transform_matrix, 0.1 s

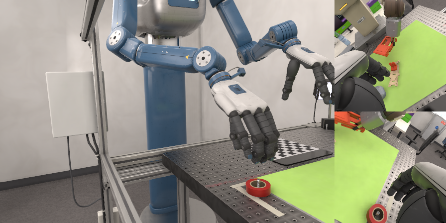R 804 -131 1014, 2 10 -99, 100 -1 2, 88, tips 21 12 176, 30 121 178, 5 121 178, -18 122 173, -39 124 155. L 717 197 1126, 0 0 -100, -100 0 0, 136, tips 21 15 175, 30 -148 177, 6 -149 178, -18 -150 173, -40 -147 146. Camera 1257 -562 1209, -91 38 -14, 39 92 -4
right matrix: 0.004 1.000 0.017 0.804 0.995 -0.006 0.103 -0.131 0.103 0.016 -0.995 1.014; gripper: 0.088; thumb: 0.021 0.012 0.176; index: 0.030 0.121 0.178; middle: 0.005 0.121 0.178; ring: -0.018 0.122 0.173; little: -0.039 0.124 0.155
left matrix: -0.001 -1.000 -0.003 0.717 -1.000 0.001 -0.001 0.197 0.001 0.003 -1.000 1.126; gripper: 0.136; thumb: 0.021 0.015 0.175; index: 0.030 -0.148 0.177; middle: 0.006 -0.149 0.178; ring: -0.018 -0.150 0.173; little: -0.040 -0.147 0.146

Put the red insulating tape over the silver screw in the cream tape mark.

right matrix: 0.000 1.000 0.001 0.768 0.994 0.000 0.108 -0.131 0.108 0.001 -0.994 1.030
left matrix: 0.000 -1.000 -0.001 0.717 -1.000 0.000 0.000 0.197 0.000 0.001 -1.000 1.126
